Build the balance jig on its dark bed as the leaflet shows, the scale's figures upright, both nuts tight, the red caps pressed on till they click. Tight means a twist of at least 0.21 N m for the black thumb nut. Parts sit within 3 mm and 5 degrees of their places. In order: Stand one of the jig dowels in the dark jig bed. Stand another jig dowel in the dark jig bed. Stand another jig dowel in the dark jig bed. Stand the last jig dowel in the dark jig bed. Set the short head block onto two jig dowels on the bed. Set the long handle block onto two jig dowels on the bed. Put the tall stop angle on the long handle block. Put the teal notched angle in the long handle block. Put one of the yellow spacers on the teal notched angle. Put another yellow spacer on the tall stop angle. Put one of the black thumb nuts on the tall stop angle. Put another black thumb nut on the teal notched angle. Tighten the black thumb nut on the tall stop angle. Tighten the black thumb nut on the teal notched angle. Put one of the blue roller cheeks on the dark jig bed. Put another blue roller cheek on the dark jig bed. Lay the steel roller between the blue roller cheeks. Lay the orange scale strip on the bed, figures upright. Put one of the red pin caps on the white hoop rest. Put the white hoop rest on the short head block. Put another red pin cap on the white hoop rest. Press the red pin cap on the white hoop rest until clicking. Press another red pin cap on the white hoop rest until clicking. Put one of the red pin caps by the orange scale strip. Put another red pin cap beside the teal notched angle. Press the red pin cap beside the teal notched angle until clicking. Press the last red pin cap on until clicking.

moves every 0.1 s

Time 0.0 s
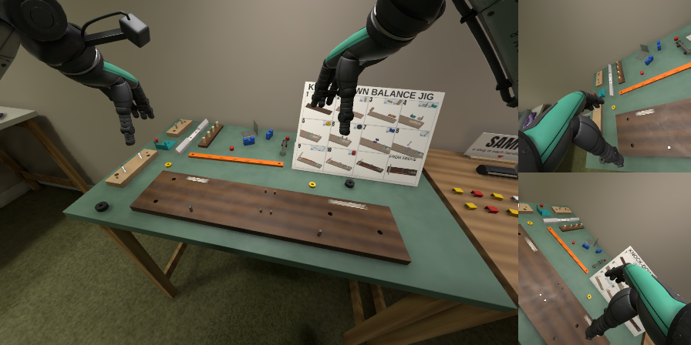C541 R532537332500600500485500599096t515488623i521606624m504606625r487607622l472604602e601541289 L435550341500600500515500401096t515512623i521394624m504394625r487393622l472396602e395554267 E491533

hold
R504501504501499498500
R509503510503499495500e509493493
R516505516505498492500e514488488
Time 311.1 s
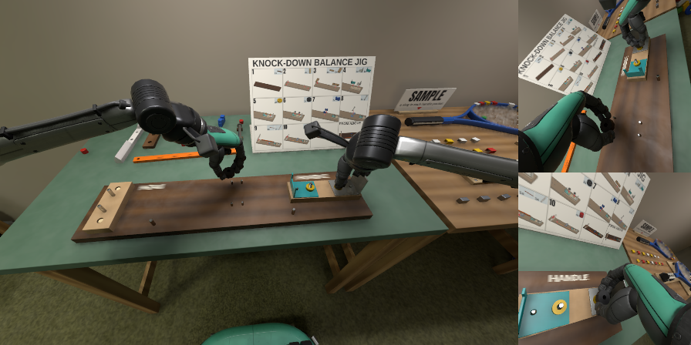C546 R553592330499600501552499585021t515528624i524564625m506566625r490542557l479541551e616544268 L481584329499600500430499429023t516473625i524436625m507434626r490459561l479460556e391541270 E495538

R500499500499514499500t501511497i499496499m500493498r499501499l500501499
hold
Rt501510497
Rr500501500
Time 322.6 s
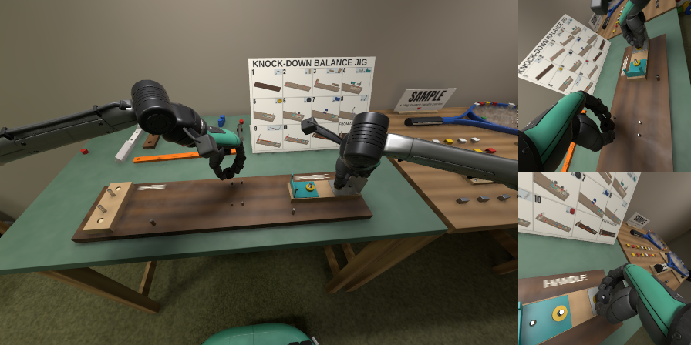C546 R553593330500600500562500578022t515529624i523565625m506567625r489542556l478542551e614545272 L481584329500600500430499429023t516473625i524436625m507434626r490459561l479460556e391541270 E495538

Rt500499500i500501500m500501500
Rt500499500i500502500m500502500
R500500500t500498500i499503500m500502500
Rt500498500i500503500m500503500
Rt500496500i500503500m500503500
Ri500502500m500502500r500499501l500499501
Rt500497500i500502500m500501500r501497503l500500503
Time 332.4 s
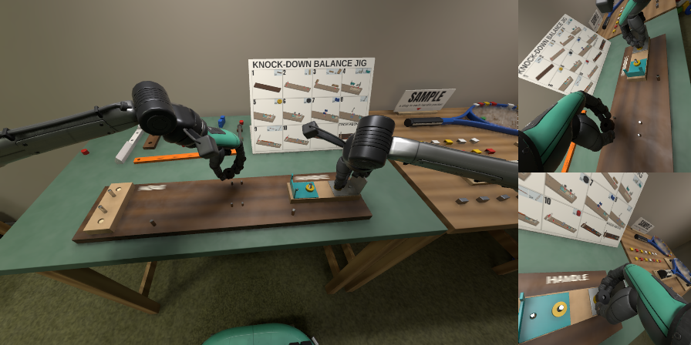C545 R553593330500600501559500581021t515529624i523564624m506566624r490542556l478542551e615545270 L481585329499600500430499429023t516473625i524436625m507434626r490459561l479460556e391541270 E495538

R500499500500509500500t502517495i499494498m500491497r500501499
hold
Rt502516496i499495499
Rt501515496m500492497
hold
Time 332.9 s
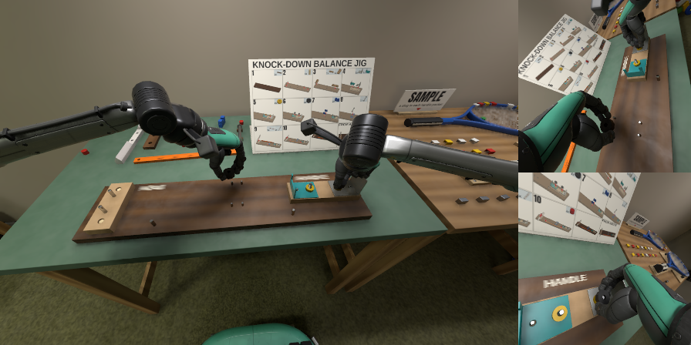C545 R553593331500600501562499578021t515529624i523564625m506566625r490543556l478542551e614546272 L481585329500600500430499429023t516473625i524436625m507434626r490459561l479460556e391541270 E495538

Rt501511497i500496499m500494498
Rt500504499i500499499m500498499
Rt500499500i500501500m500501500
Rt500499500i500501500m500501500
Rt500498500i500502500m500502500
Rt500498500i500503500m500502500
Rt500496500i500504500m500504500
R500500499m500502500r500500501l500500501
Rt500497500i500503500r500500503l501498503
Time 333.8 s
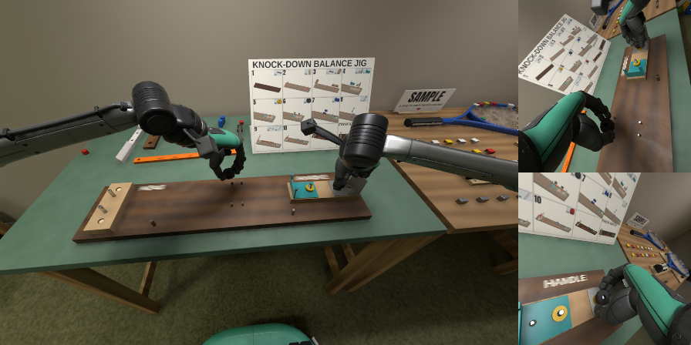C545 R553593331500600501562499578031t515524624i524569625m506571625r490543556l478542551e614546272 L481585329499600500430499429023t516473625i524436625m507434626r490459561l479460556e391541270 E495538

Rr500499504l500499503
R500500500500498500500m500501500r500498507l501498505
R500500500500489500500i500501500r500499504l500499503
R500500500500477500500r499501504
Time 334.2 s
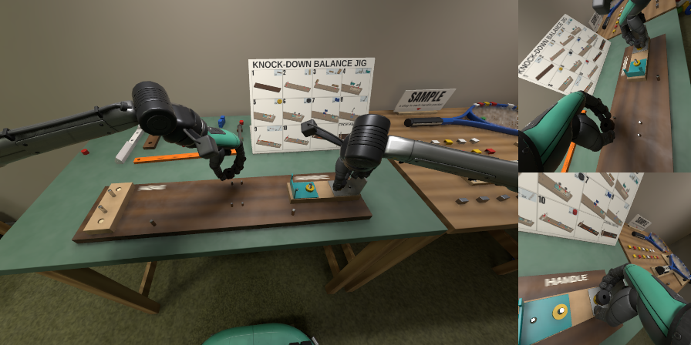C545 R553593330500600501557500582034t515522624i524571625m507572625r490541562l479540556e615545270 L481585329500600500430499429023t516473625i524436625m507434626r490459561l479460556e391541270 E495538

R501499499500468500500r500500502l500500502
R500499499500462500500r500500502
R500499499500459500500
R500499499500459500500r500499501l500500502
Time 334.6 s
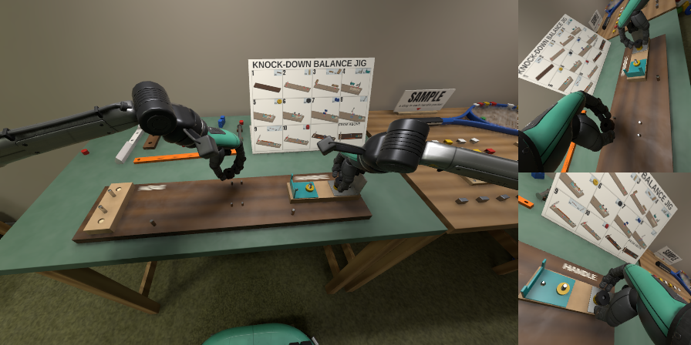C545 R553593330501600500508500600034t515522624i524571625m507572625r490541565l478540558e622542258 L481585329500600500430499429023t516473625i524436625m507434626r490459561l479460556e391541270 E495538

R500499500500459501500t500499500r500499501
R500500500500460501500
R500499500501464501500r500500501
R500499500501471501500
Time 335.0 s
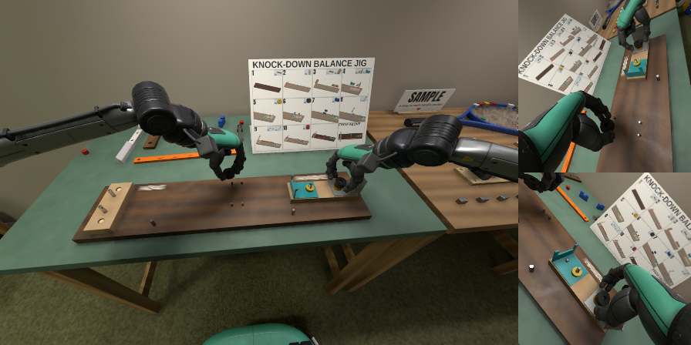C545 R553593330501600500454500589035t515522624i524571625m507572625r490540566l478539559e625539250 L481585329500600500430499429023t516473625i524436625m507434626r490459561l479460556e391541270 E495538

R500499500500483501500
hold
R500500500500499500500
Rt500501500m500499500
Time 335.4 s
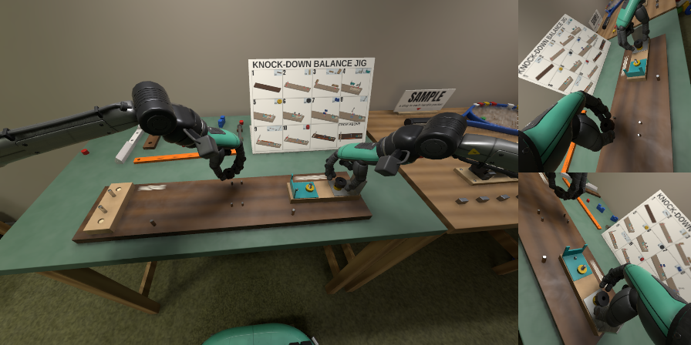C545 R553593330500600501441500580035t515522624i524571625m507572625r490540566l478539560e625539249 L481585329500600500430499429023t516473625i524436625m507434626r490459561l479460556e391541270 E495538

Rt501504500m500498500r500500499
Rt500502500r500499500
Rt500504500i500497500m500496500r500499500
Rt500504500m500496500r500500501
Ri500497500m500495500
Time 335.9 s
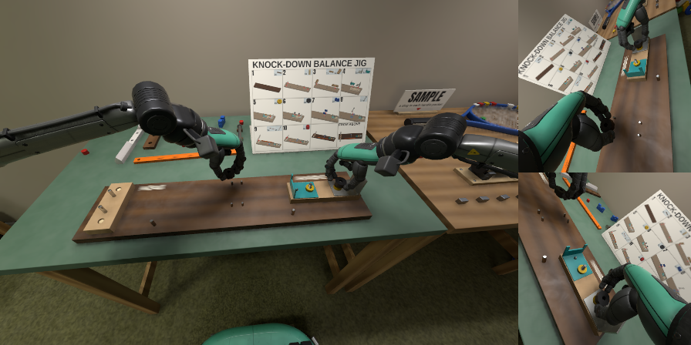C545 R553593330500600500441500580028t515525624i524569625m506568625r490540566l478539560e625539249 L481585329499600500430499429023t516473625i524436625m507434626r490459561l479460556e391541270 E495538

Rt500498500i500497500r500501500
Ri500497500
R500500500500501500500i500497501m500501500
R500500500500509500500t501506499i500501500m500498499
R500500500500519500500t501514497i499498499m500495498r500500497l501500498
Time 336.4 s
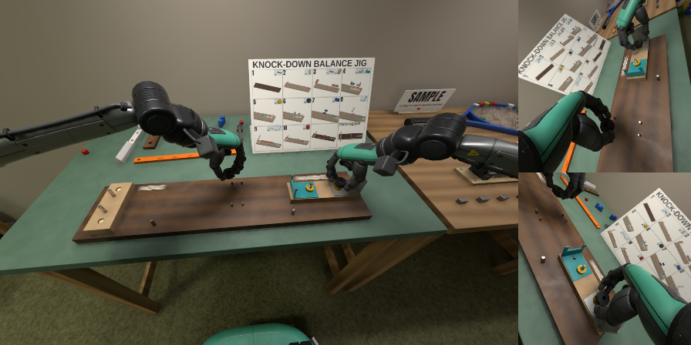C545 R553593330500600500445500583027t515524624i524566625m506566625r490541566l478539560e625539249 L481585329499600500430499429023t516473625i524436625m507434626r490459561l479460556e391541270 E495538

R500499500500527500500t502521495i499494498m499490497
R500499500500531500500t502519495i499493498r500500497l501500497
R500499500500533500500m499489496r500500497
R500499500500533500500t501517495i499494498m500487495r500500497l501500498
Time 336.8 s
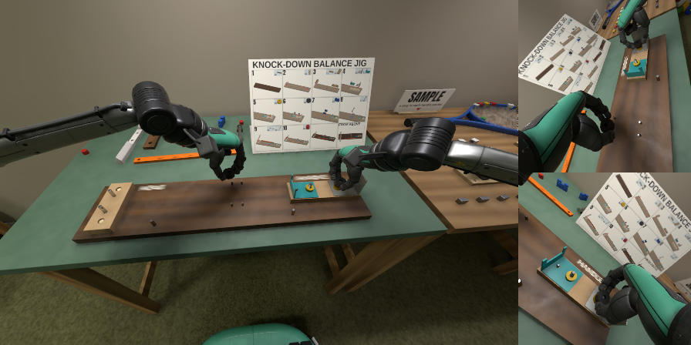C545 R553593330500600500484500599021t516529624i523564624m506566625r490540563l479540557e624540253 L481585329499600500430499429023t516473625i524436625m507434626r490459561l479460556e391541270 E495538

R500499500500533500500r500500497l500500498e491504524
R500499500500533500500m500488496r500500497l500500498
R500499501500533499500t501516495i500495499m499489496l500500498
R500500500500533499500t500515496i500496499r500501497l500501498
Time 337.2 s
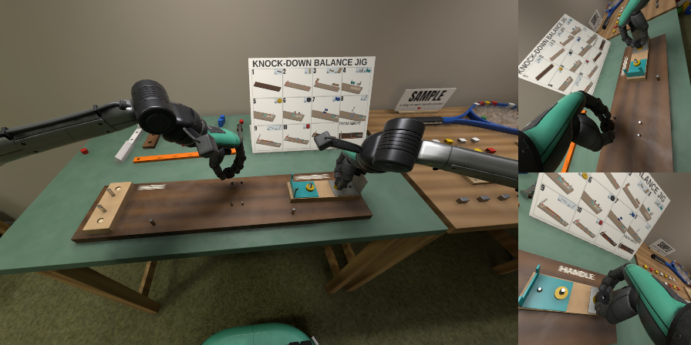C546 R553593330500600500526500597021t516528624i523564624m507566625r490540560l479540554e620542263 L481584329499600500430499429023t516473625i524436625m507434626r490459561l479460556e391541270 E495538

R500500500500529500500m499490496l500501498
R500499500500524500500t500514496l500501498
R500499500499514500500t500513496i499497499r499501498
Rt500512497m500491497l500501499
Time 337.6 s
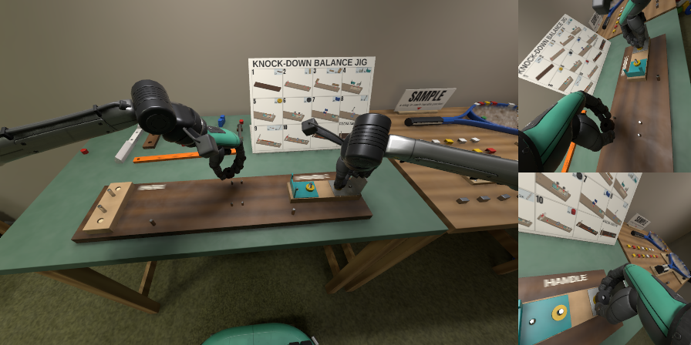C546 R553593330500600501561499579022t515528624i523564624m506566625r490541557l479541552e614545271 L481584329499600500430499429023t516473625i524436625m507434626r490459561l479460556e391541270 E495538

Rr499501499l500501499
Ri500498500r500502499
Rt500509498m500493498r500501500
Rt500503499i500499500m500498499
Rt500499500i500500499m500501500r500499500
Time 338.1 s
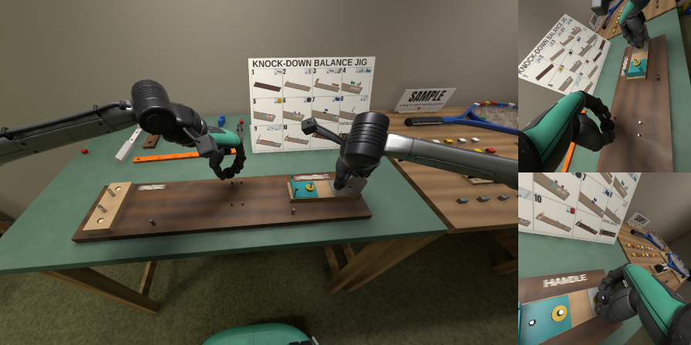C546 R553593330500600500562500578024t515527624i523564625m506567626r490543556l478542551e614545272 L481584329499600500430499429023t516473625i524436625m507434626r490459561l479460556e391541270 E495538

Rt500499500i500501500r500499500
Rt500498500i500502500m500502500
Rt500498500i500503500m500502500
Rt500496500i500504500m500504500
Rm500504500r500499502l500499501
Ri500503501r500499504l500500503
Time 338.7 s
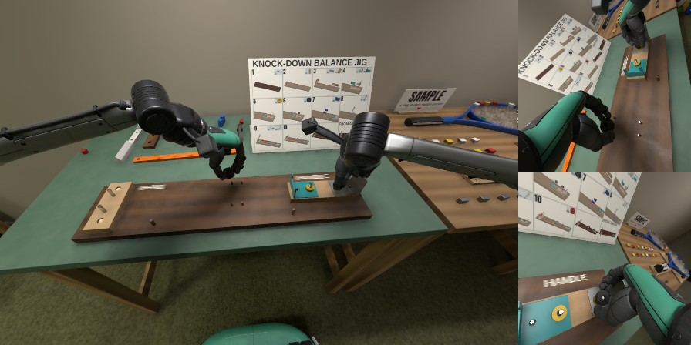C546 R553593330500600500562500579032t515523624i523569625m506571626r490542556l478542551e614545272 L481584329500600500430499429023t516473625i524436625m507434626r490459561l479460556e391541270 E495538

Ri500502501r500499503l500499504
R500500500500499500500i500502500r500499506l501498506
R500500500500489500500i500501500
R500500499500477500500r500500504
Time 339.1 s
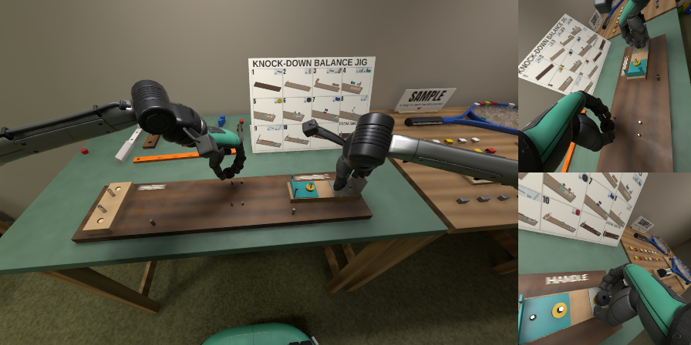C546 R553593330500600500557500582035t515522624i523571625m506572626r490540563l479539557e615545270 L481584329500600500430499429023t516473625i524436625m507434626r490459561l479460556e391541270 E495538

R500500499500467500500r500500502l500500502
R500499499501462500500r500500502
R500499499501460500500r500500502
R500499499500459500500
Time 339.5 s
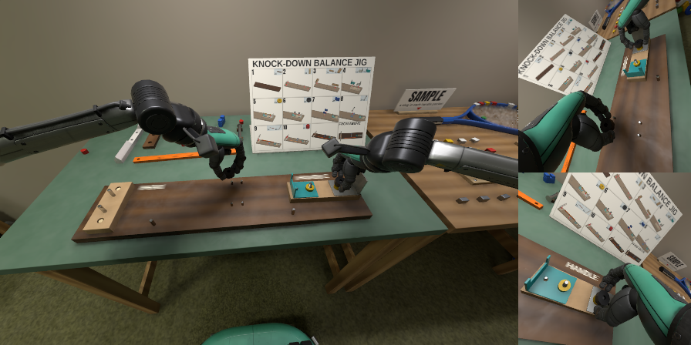C545 R553593330501600500501500600035t515522624i523571625m506572626r490540566l478539559e622541258 L481584329500600500430499429023t516473625i524436625m507434626r490459561l479460556e391541270 E495538

R500499500500459500500
R500499501500460501500
R500500500500464501500
R500499500501471501500
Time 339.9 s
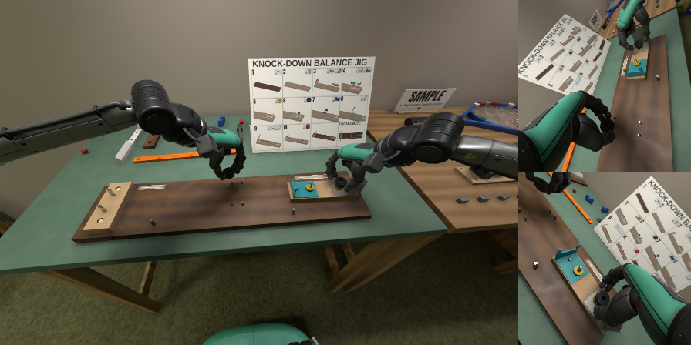C546 R553593330501600500449501586035t515522624i523571625m506572626r490540566l478539559e625539250 L481584329500600500430499429023t516473625i524436625m507434626r490459561l479460556e391541270 E495538

R500499500501483501500
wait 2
Rm500499499
Rt500505500i500498500m500497499r500500499
Rt500502500m500497500r500500501
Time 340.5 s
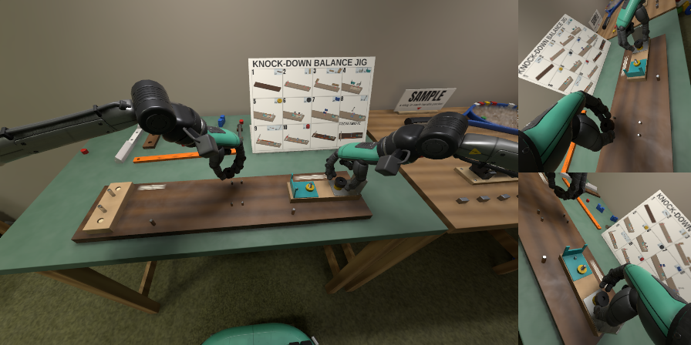C546 R553593330500600501441499581033t515523624i523571625m506571625r490540566l478539559e625539249 L481584329499600500430499429023t516473625i524436625m507434626r490459561l479460556e391541270 E495538

Rt500504500i500496500m500496500r500500501
Rt500499500i500496500m500496500r500500501
Ri500496500m500496500
Rt500505499i500499500m500499500r500500499
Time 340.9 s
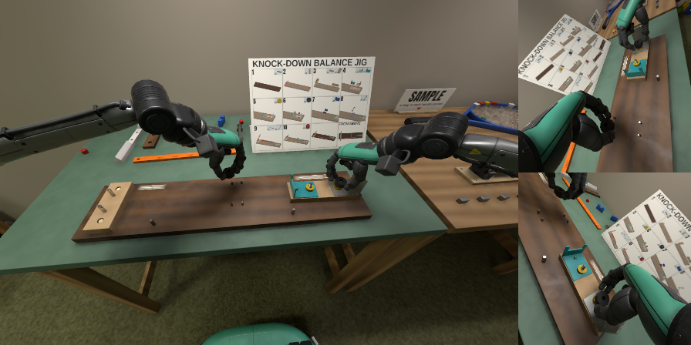C546 R553593330500600501441500581028t515523624i523567625m506566625r490540567l478539559e625539249 L481584329499600500430499429023t516473625i524436625m507434626r490459561l479460556e391541270 E495538

Rt501514497i500496499m500495498r500500497l500500498
Rt502521495i499492498m499492497l501500497
R500500500500499500500t502519495r500500497
R500499500500501500500t501518495i499493498m499490496r500500497l501501498
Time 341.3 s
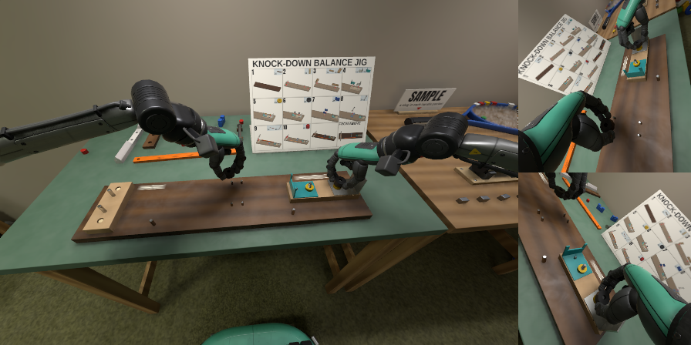C546 R553593330500600501441500580021t515528624i523564625m506566625r490540564l479539557e625539249 L481584329499600500430499429023t516473625i524436625m507434626r490459561l479460556e391541270 E495538

R500499500500509500500r500500497l500500498
R500499500500519500500t501517495r500500497l500500498
R500500500500527500500t501516496m500491497r500500497l500500498
R500500500500531500500t501514496i499495498l500501498
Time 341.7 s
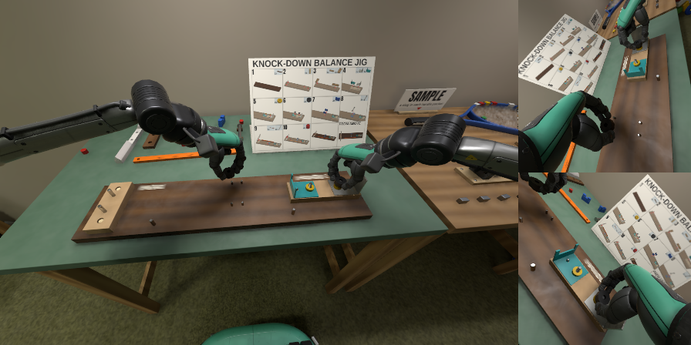C546 R553593330500600500461500592021t515528624i523564625m506566625r490540560l479540554e625539250 L481584329499600500430499429023t516473625i524436625m507434626r490459561l479460556e391541270 E495538

R500500500500533500500r500501497l500501498
R500500500500533500500t501512497i500496499m500492497l500501498e493503520
R500500500500533500500
R500500500500533500500r500501499l500501499
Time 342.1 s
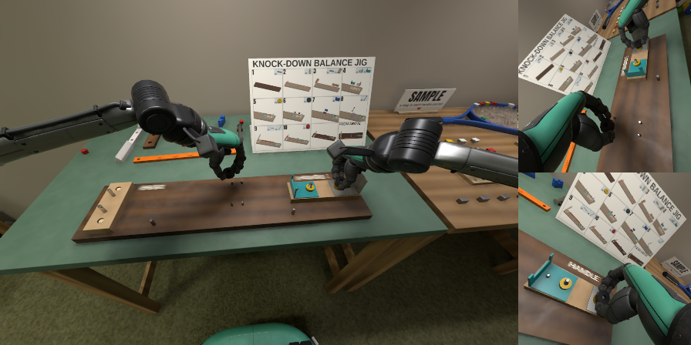C545 R553593330500600501508499600022t515528624i524564625m506566625r490541557l479541552e622541257 L481584329499600500430499429023t516473625i524436625m507434626r490459561l479460556e391541270 E495538

R500500500500533500500t501511497l500501499
R500500500500533500500i499496499r499501499
R500500500499529500500t501510497i499497499m500493498r499501499
R500500500499524500500
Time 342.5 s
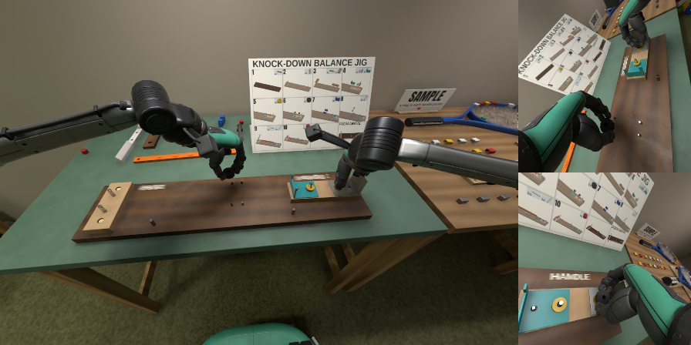C546 R553593330500600501552500585022t515528624i524564625m506566625r490542556l478542551e616544268 L481585329499600500430499429023t516473625i524436625m507434626r490459561l479460556e391541270 E495538

R500500500500514499500r500502499
R500500499500505499500t501512497i499496499
Rt501513497m500492497
Ri499495499
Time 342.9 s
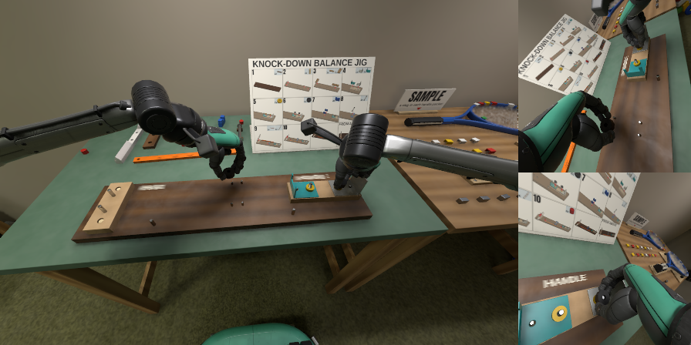C545 R553593330500600501562499578022t515528624i523564625m507566625r490543556l478542551e614545272 L481584329499600500430499429023t516473625i524436625m507434626r490459561l479460556e391541270 E495538

Rm499491497
Rt501510498i500496499m499493498
Rt500503499i500499499m500498499
Rt500499500i500501500m501501500
Rt500499500i500502500m501501500
Rt500498500i500502500m500502500
Rt500498500i500503500m500502500
Rt500496500i500504500m500504500
Rr500499501l500499501
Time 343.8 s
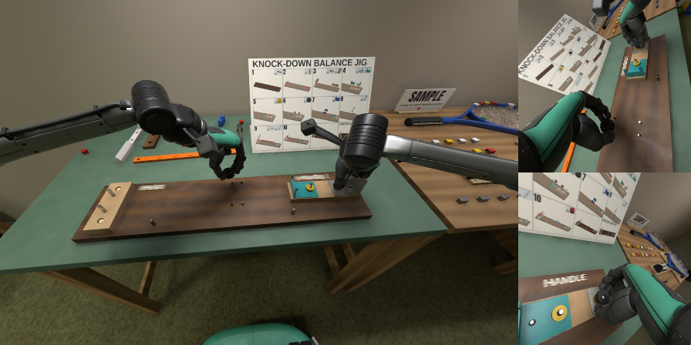C545 R553593330500600500562499578029t515525624i524568625m507570625r490543556l478542551e614545272 L481584329499600500430499429023t516473625i524436625m507434626r490459561l479460556e391541270 E495538

Rt500497500i500503500r500499502
Rr500498506l501498505
R500499500500498500500m499500500r500499504l500499504
R499499500500489500500i500501500r500498507l501499506
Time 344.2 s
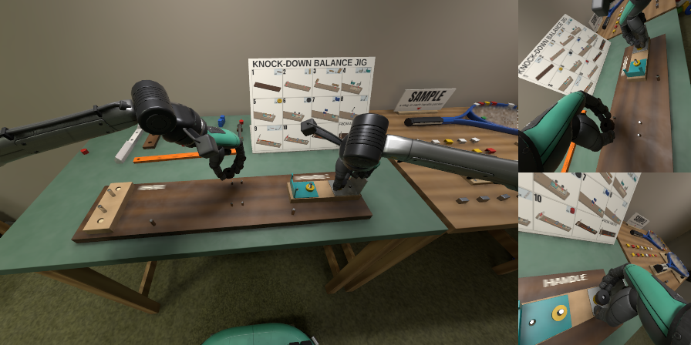C545 R553593330500600500561499579034t515522624i524571625m507572625r490541560l478540555e614545272 L481584329500600500430499429023t516473625i524436625m507434626r490459561l479460556e391541270 E495538

R499499500500477500500
R500500500500467500500i500501501r500499504l501499503
R501500499500462500500r500500502
R501499499500460500500l500500501
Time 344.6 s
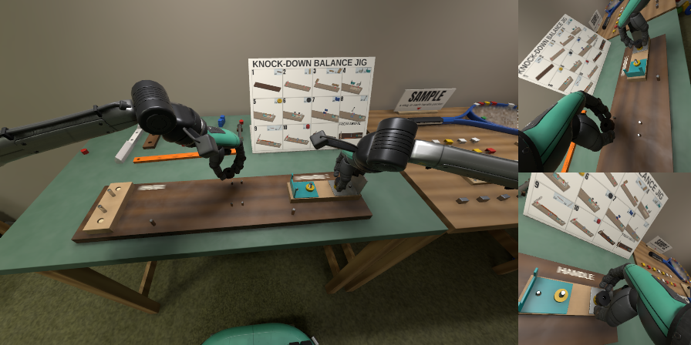C545 R553593330501600500530500595035t515522624i524572625m506572625r490540565l479539558e620542261 L481584329500600500430499429023t516473625i524436625m507434626r490459561l479460556e391541270 E495538

R500499499500459501500l500500501
R500499500500459501500
R500499500500460501500
R500499500500464501500
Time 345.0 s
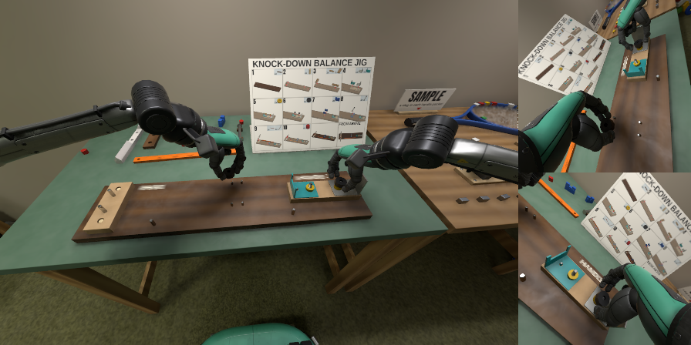C545 R553593330501600500465501594035t515522624i524572626m506572625r490540566l479539560e625539251 L481584329500600500430499429023t516473625i524436625m507434626r490459561l479460556e391541270 E495538

R500500500501471501500
R500500500501483501500
hold
R500499500500499500500
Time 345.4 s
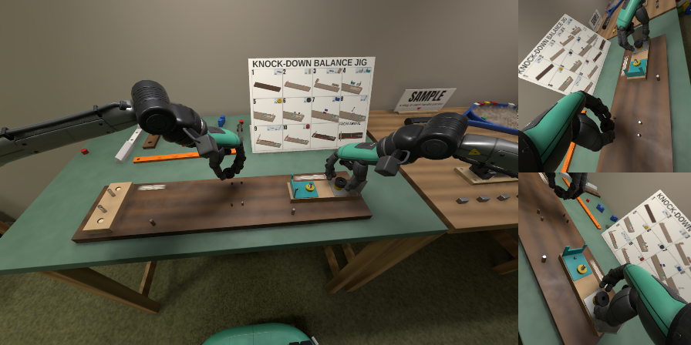C545 R553593330500600501441499581035t515522624i524572626m506572625r490540566l479539560e625539249 L481584329500600500430499429023t516473625i524436625m507434626r490459561l479460556e391541270 E495538

Ri500499500
Rt500501500m500499500
Rt500502500i500496500m500497500
Rt500504500i500494500m500495500
Rt500504500i500494500m500495500
Rt500500501i500498500m501500500
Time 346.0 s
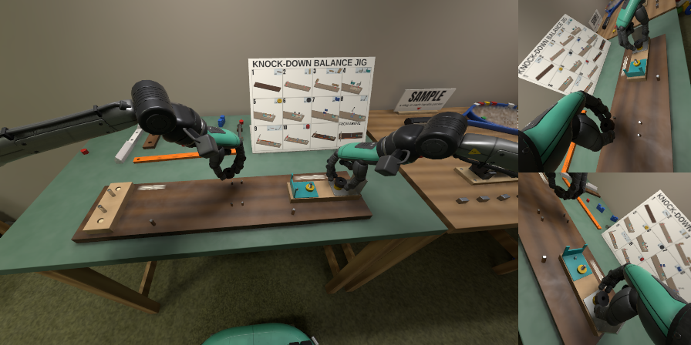C545 R553593330500600501441500581028t515524624i524566626m506568625r490540566l479539560e625539249 L481584329499600500430499429023t516473625i524436625m507434626r490459561l479460556e391541270 E495538

R500500500t500505499i500498499m500499499r500500499l500500499
Rt501511497i499495498m500496498r500500497l500500498
Rt502519494i499492497m499492497l501500497
Rt501514496i499494498m500494498r500500497
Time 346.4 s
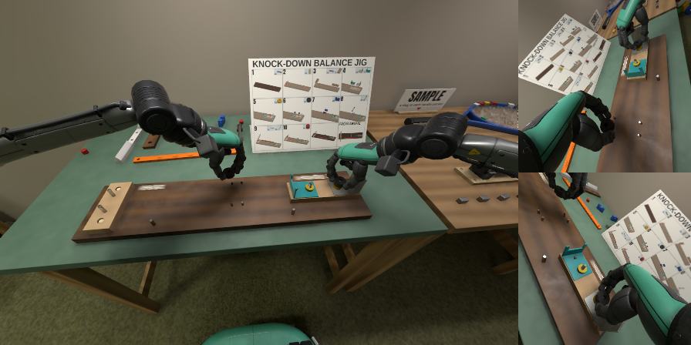C545 R553593330500600501441500581022t515528624i523564625m506566624r490540564l479539558e625539249 L481584329499600500430499429023t516473625i524436625m507434626r490459561l479460556e391541270 E495538

R500499500500501500500t501514496i499493498m500492498r500500497l501501497
R500499500500509500500
R500499500500519500500t501515496i499492498r500500497l500500498
R500499500500527500500m499492497r500500497l500500498
